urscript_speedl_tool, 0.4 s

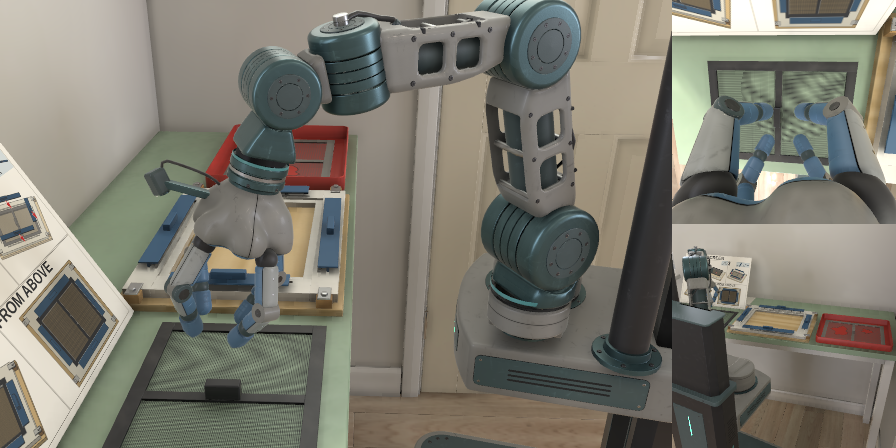R -125 408 640, -27 96 -7, 69 25 68, 47, tips 0 -33 157, 32 0 157, 0 33 158, -33 0 157. Base. Camera 487, 0 42 91, 100 -1 0

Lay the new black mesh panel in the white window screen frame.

speedl(in_tool([-0.051, -0.007, 0.099, -0.06, 0.14, 0.00]), a=5)
rq_move(181)
set_thumb([0.000, 0.000, 0.000])
set_index([0.000, 0.000, 0.000])
set_middle([0.000, 0.000, 0.000])
set_ring([0.000, 0.000, 0.000])
set_base([0.000, 0.000, 0.000])
